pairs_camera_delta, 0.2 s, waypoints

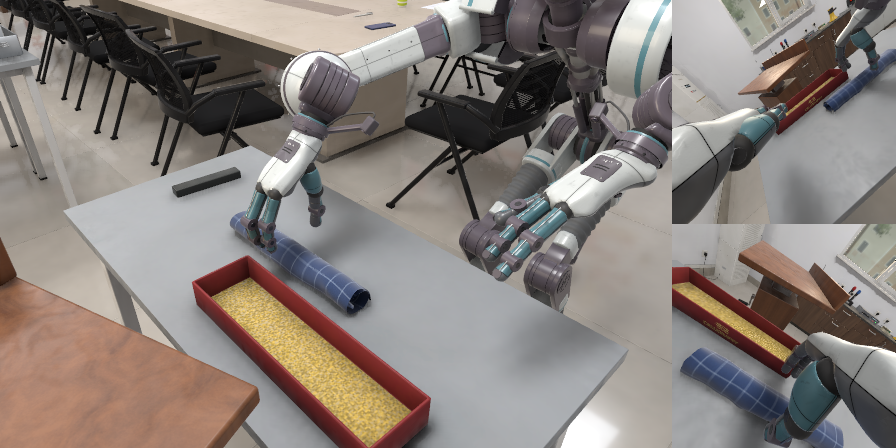R -79 11 913, 2 84 55, -74 38 -56, 85, tips 22 3 153, 30 107 154, 6 109 154. L 310 51 741, -10 87 48, 85 -17 50, 35, tips 72 -128 92, 38 -177 119, 6 -189 126. Base. Camera 1363, -2 -84 -55

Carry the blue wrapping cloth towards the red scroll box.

R: position x=+0 y=+10 z=+7 rotation rx=-0.1 ry=+0.0 rz=+0.0 grip=-8 thumb thumb_x=+0 thumb_y=+5 thumb_z=+0 index index_x=+0 index_y=-3 index_z=+0 middle middle_x=-1 middle_y=-5 middle_z=+0 | L: position x=+0 y=+0 z=+0 grip=-1 thumb thumb_x=+0 thumb_y=+0 thumb_z=+0 index index_x=+0 index_y=+0 index_z=+0 middle middle_x=+0 middle_y=+0 middle_z=+0 | base forward=+0 left=+0 turn_left=+0.0
